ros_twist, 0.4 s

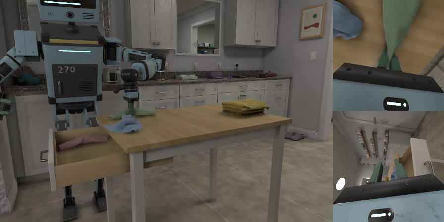R 597 -295 879, 81 58 -2, 19 -30 -93, 34. L 468 231 781, 0 0 -100, -100 0 0, 10. Base. Camera 1630 -150 1017, -87 45 -18, 46 89 -1

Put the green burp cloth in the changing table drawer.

right_twist: {linear: {x: 0.000, y: 0.000, z: 0.000}, angular: {x: 0.00, y: 0.00, z: 0.00}}
right_gripper: {position: 0.034}
left_twist: {linear: {x: 0.003, y: -0.004, z: 0.055}, angular: {x: 0.00, y: 0.00, z: 0.00}}
left_gripper: {position: 0.009}
cmd_vel: {linear: {x: 0.000, y: 0.000}, angular: {z: 0.000}}
